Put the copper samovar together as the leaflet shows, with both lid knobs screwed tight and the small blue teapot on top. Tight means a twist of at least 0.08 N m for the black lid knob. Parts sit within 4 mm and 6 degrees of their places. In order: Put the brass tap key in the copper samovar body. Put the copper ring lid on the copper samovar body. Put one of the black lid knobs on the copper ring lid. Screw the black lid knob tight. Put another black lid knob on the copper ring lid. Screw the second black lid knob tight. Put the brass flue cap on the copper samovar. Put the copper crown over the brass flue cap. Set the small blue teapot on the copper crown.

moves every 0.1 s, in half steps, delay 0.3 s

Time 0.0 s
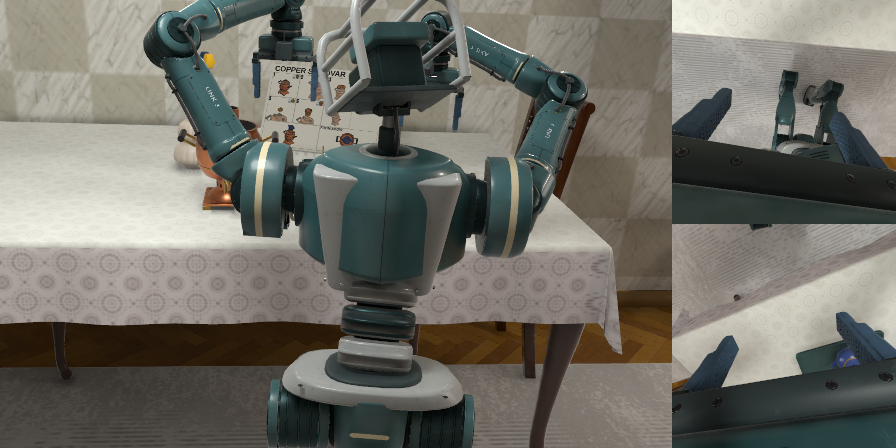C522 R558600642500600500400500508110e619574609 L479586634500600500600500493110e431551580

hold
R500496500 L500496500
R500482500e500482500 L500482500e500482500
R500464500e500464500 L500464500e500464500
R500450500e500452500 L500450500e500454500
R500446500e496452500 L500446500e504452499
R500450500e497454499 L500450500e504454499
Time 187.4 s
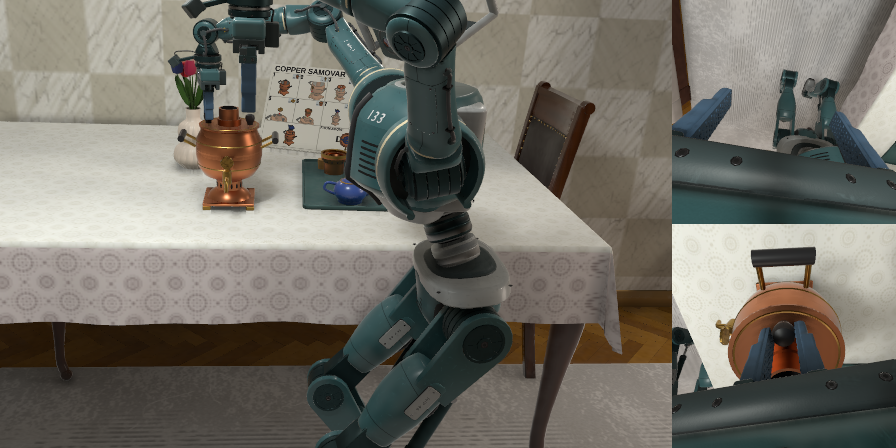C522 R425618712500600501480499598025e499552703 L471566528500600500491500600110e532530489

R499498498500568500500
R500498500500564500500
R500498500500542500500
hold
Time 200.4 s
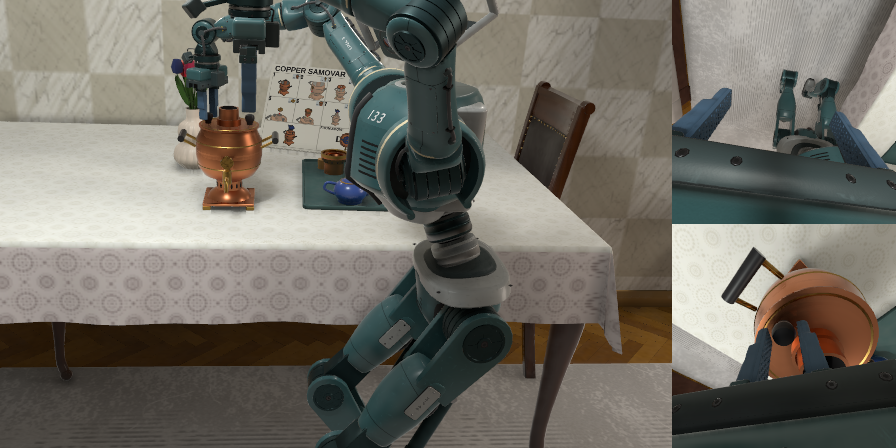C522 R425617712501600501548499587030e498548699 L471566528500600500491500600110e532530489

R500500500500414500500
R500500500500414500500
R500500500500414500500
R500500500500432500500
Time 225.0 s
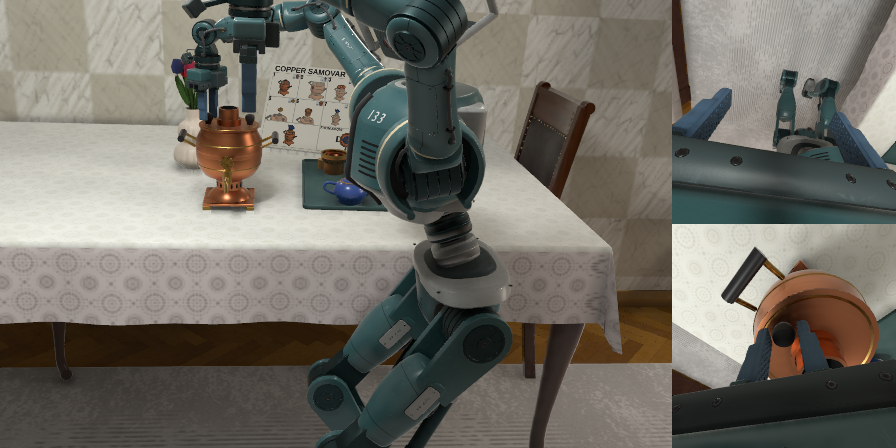C522 R425618712500600500549500587030e498549700 L471566528500600500491500600110e532530489

R501500502500398500500
R500500500500388500500
R499500498500386500500
R499502498500386500500
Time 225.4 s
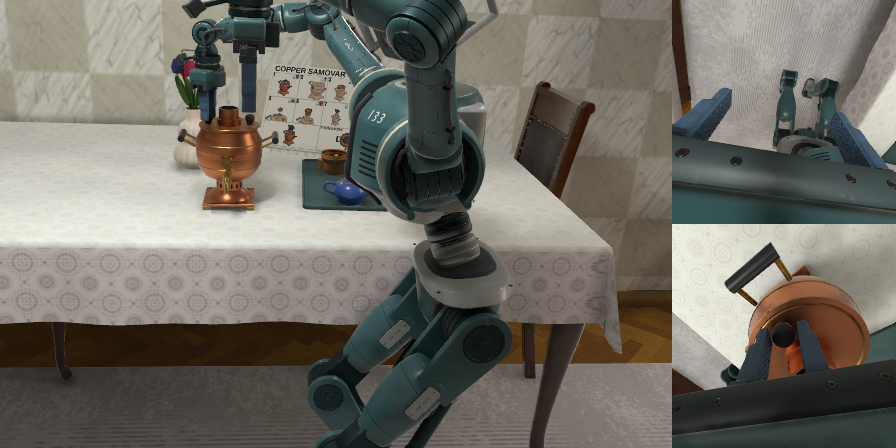C522 R425618712500600501521499598030e498550701 L471566528500600500491500600110e532530489

R500502500500410500500
R500502500500454500500
hold
hold
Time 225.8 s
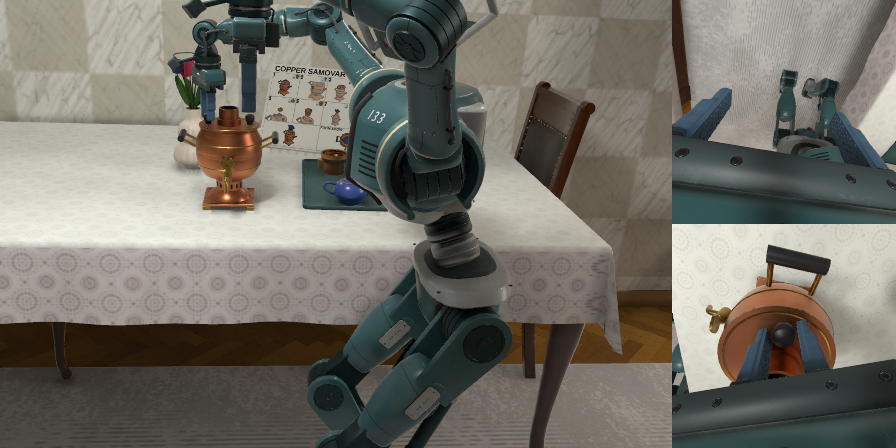C522 R425618712500600500444499583030e499554704 L471566528500600500491500600110e532530489

R500500500500500500497
hold
R500500500500500500497
hold
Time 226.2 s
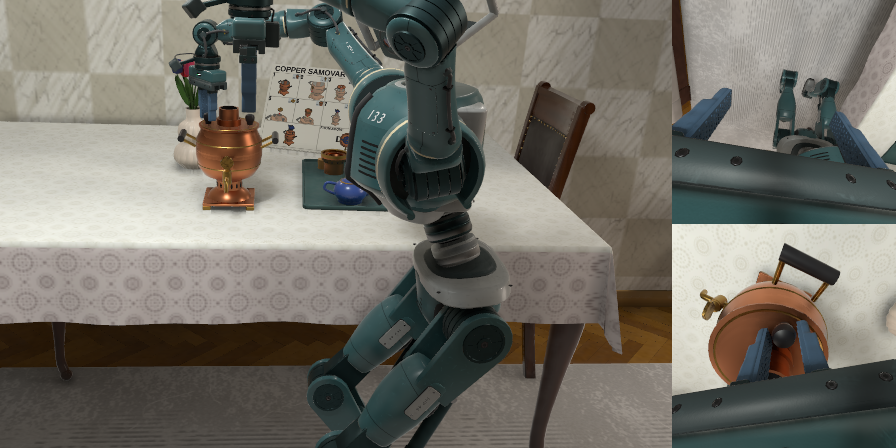C522 R425618712500600500435499576030e499554705 L471566528500600500491500600110e532530489

R500500500500500500497
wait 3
R500498500500524500500
R501498502500546500500
R501498502500556500500
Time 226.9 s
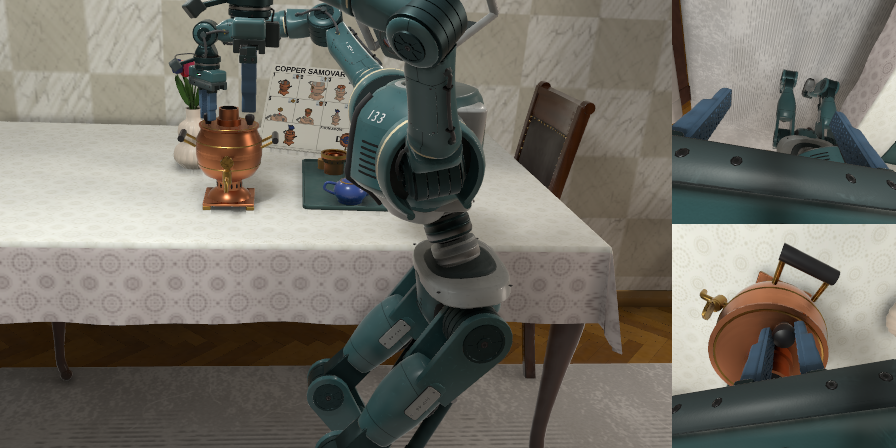C522 R425618712500600500435499576024e499554705 L471566528500600500491500600110e532530489

R500498500500556500500
R500498500500556500500
R500498500500556500500
R500498500500558500500
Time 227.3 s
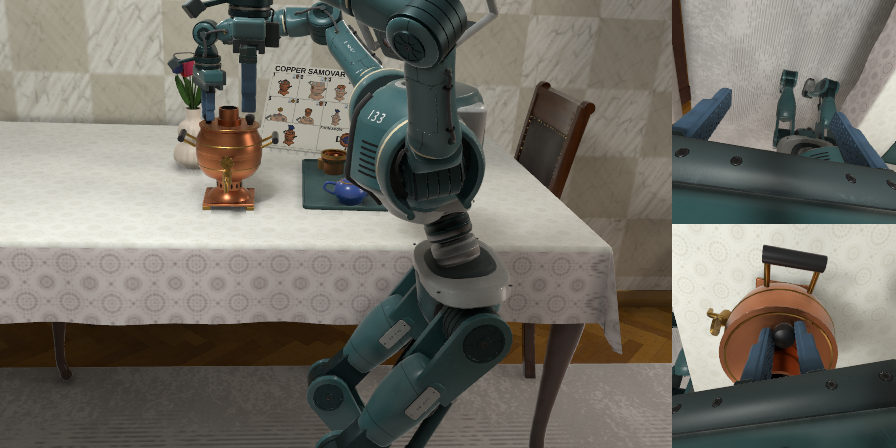C522 R425618712500600501461499592024e499553704 L471566528500600500491500600110e532530489

R499498498500556500500e499496496
R500498500500556500500
R500500500500556500500
R500500500500556500500
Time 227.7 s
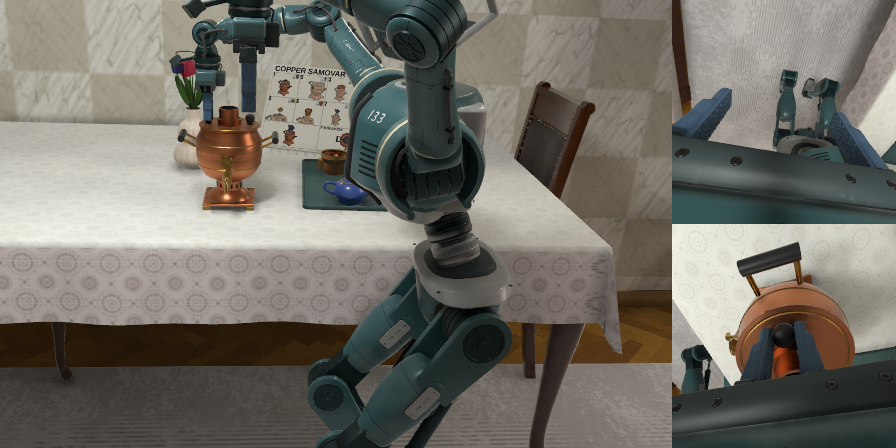C522 R425618712500600501501499600024e498551702 L471566528500600500491500600110e532530489

R500500500500552500500
R502498499500534500500
hold
R500500500500502500500
